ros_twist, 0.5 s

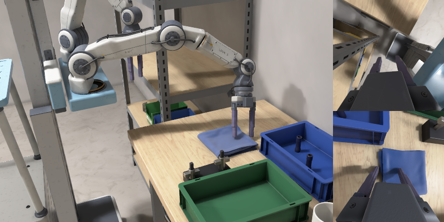R 774 -471 31, -22 -41 -89, -97 7 22, 58. L 487 -91 184, -4 -4 -100, -86 -51 6, 40. Camera 178 -1421 699, 27 85 -45, 94 -34 -6

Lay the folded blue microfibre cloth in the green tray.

right_twist: {linear: {x: 0.000, y: 0.000, z: -0.012}, angular: {x: 0.00, y: 0.00, z: 0.00}}
right_gripper: {position: 0.058}
left_twist: {linear: {x: -0.004, y: 0.013, z: 0.000}, angular: {x: 0.00, y: 0.01, z: 0.02}}
left_gripper: {position: 0.040}
